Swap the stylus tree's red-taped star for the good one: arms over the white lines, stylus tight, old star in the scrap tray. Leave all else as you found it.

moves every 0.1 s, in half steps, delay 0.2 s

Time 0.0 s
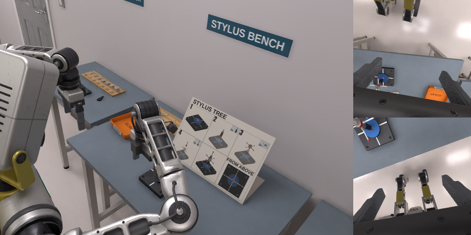C534 R487664417500600500561500421110e511641356 L423645451500600500439500579110e355602472

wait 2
L498498506500498500500
L495498511501496498500
L492496521501494496500e480504496
L488494528502490494500e473506494
L484490533502488492500e466510494
L478490540502486492500e462514495
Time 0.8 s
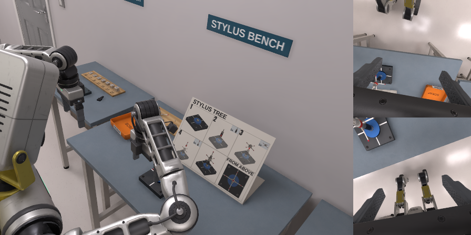C534 R487664417500600500561500421110e511641356 L422644455503600501436501576110e351603471

L474492547503484490500e458518494
L471494550503484490500e454524495
L466494553501482490500e451528496
L464496554499482487500e449534496
L459502555498482487500e449540498
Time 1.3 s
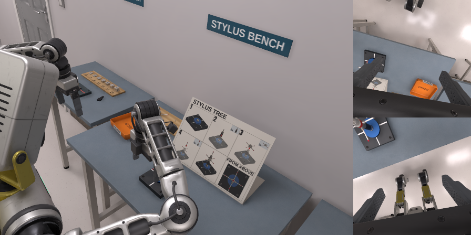C534 R487664417500600500561500421110e511641356 L414642468511599503425507566110e339609470

L457508554497484489500e452548501
L460514553495484488500e458552502
L463522550493486488500e461560505
L468528547493490488500e469560508
L473532542493494490500e476562512
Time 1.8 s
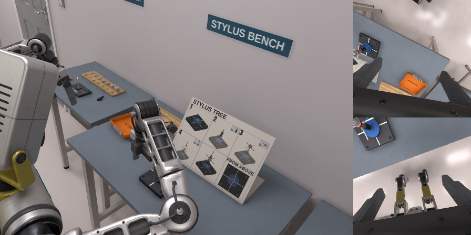C534 R487664417500600500561500421110e511641356 L404645482523597501418519554110e327623471

L481536536492496491500e485564516
L491542531492498491500e494564519
L502544528491502493500e502560521
L512542522493506496500e513556527
L520542516495510496500e521550529
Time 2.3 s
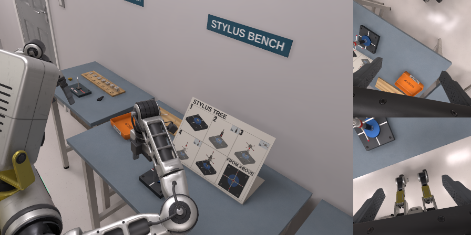C534 R487664417500600500561500421110e511641356 L400655492532594494419531550110e324641476

L526540512498512499500e529546531
L533534507500514500500
L538530505501514502500e541534531
Re498498499 L541524501503516503500e544524529
Re500502500 L542520499505516504500e542512527
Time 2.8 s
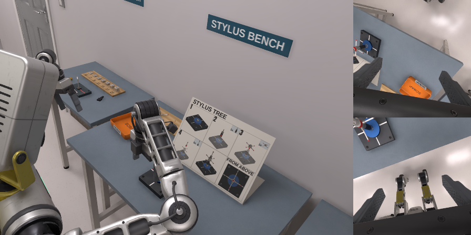C534 R487664417500600500561500421110e511641356 L408665495532594488425533558110e332652484

L540514499509516505500e543504525
Re498498499 L538512496509516507500e541500522
L537508496509514507500e541494518
L532502499511512505500e539492515
L528502498510512507500e532488511
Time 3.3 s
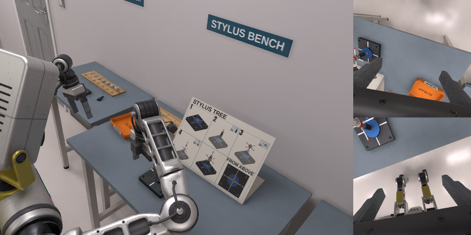C534 R487665417500600500561500421110e511641356 L418669494526596490433525570110e343653490

L523500498511510505500e528490510
L521498498511508505500e525486507
L515500498509508505500e519488506
L511498499505506504500e512490503
L508498500504504501500
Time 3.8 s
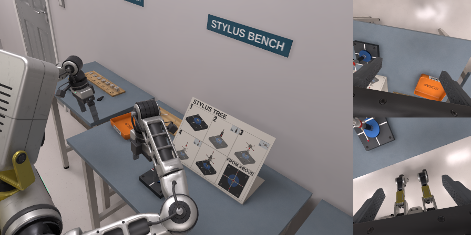C534 R487664417500600500561500421110e511640356 L424669494520598497439514578110e351650493

hold
L502500501502500501500
hold
hold
B501500500
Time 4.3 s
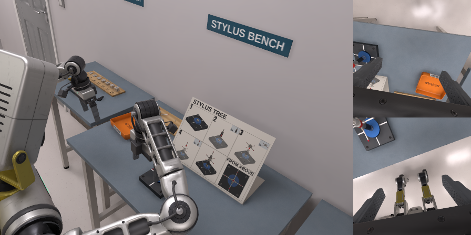C534 R487664417500600500561500421110e511640356 L426669494519598499440512579110e352649493

B508500498
B521500496
B536500493
B549500491
B557499489
B559499488
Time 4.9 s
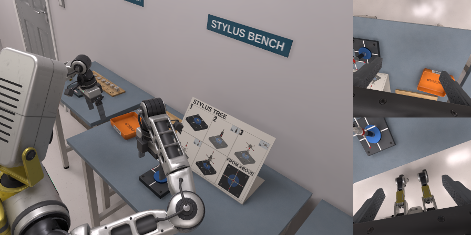C534 R496664422500600500560500420110e521640362 L436668500519598499441512580110e365649502

B557499489
B551500490
B540500492
B526500495
B511500498
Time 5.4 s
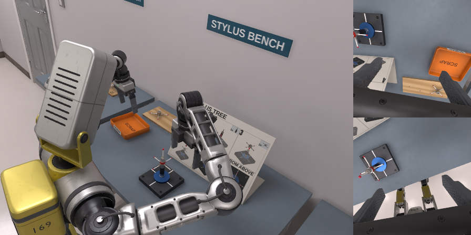C534 R520664435500600500557500418110e541640373 L463669515518598498444512582110e390649518

hold
hold
R495500505500542500497e494460486 L499504502499454502496 B501500500
R492502512500586500491e483420479 L501510504499408502489
R487502517500604500500e476414483 L496514505499390504500
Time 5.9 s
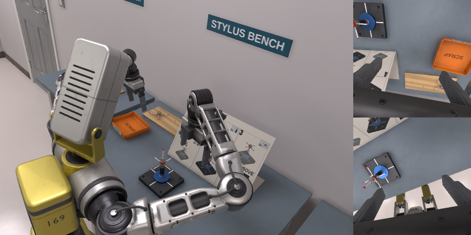C534 R526664437500600500553500415110e546637374 L469668518518598499442512581109e397649522

R479504521502604501490e477442502 L493516504497388503490
R473504530502604501500e480466519 L493520502496388505500
R469506537500604500490e480476532 L495524503495388505487
R466508540500604500500e477474535 L496528501491388504500
R464510540502604501486e475474537 L494532498489388501487
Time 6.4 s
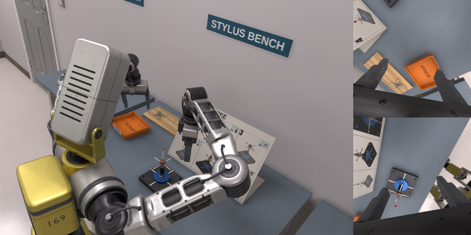C534 R521665444500600500462500408081e540622377 L469673519508599511401509493076e400649523

R463510541502604501500e471476537 L494532498489388501500
R463510543500604500482e468478541 L495530496490388499491
R463512543500604500500e465478542 L495526496492388498500
R464514540500604500491 L496522499495388496494
R467516534502604501500 L499518498495388495500
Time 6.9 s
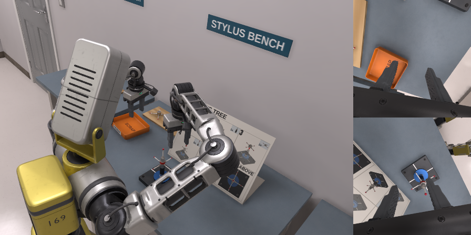C534 R511668455500600500402500479049e532616388 L467681519498600505456503410054e401650523

R472518532502604501500 L501516498497388495497
R477520529500604500500 L501512498499388498500
R478522525500604500500 L498508499499396498500
R480526519500604500500e467482520 L498504499501434498500
R483528516500604500500e468482518
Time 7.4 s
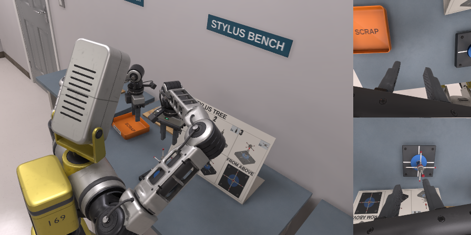C534 R503673464500600500427500568040e523612396 L467685518499600500555500416045e398652523

R488530511500604500500e471484515
R493528509502604501500 L502500501
R497522503502604501500
R498514501500596500500
R498506499500560500500
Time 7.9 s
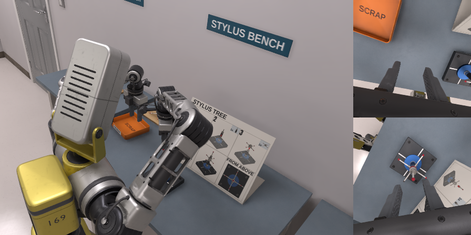C534 R500680467500600500515500599040e516607399 L467686518500600500570500428045e398652523

R500502500500522500500
hold
R500500500
R499502502500500500497
R499514502500504500500
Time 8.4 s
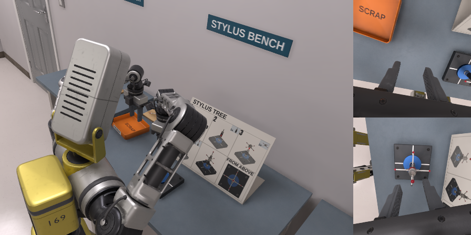C534 R500682467500600500550500587040e513606399 L467686518500600500570500428045e398652523

R499532502500508500491
R498552501500512500500
R498564499500514500496
R498560499500512500500
R500546500500510500500
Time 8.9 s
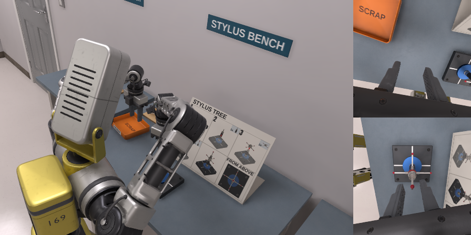C534 R499690468500600500556500583025e514609403 L467686518500600500570500428045e398652523

R502532501
R502524501
R500514500
hold
hold
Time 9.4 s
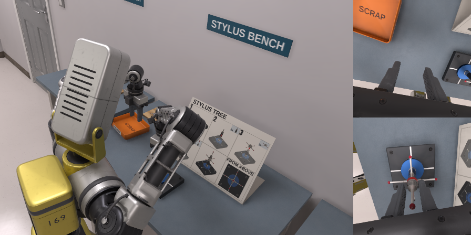C534 R500700468500600500560500580025e514612405 L467686518500600500570500428045e398652523

R500500500500500500474
hold
hold
hold
R501500498500494500500
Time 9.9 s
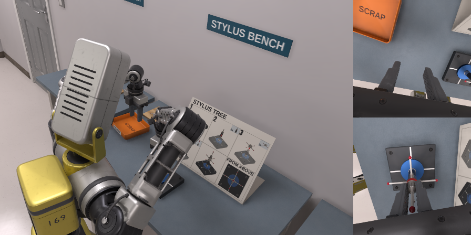C534 R500701468500600500560500580015e514612405 L467686518500600500570500428045e398652523

R501500498500456500500
R501500498500414500500
R500500500500394500500
R500500500500390500500
R500500500500390500500
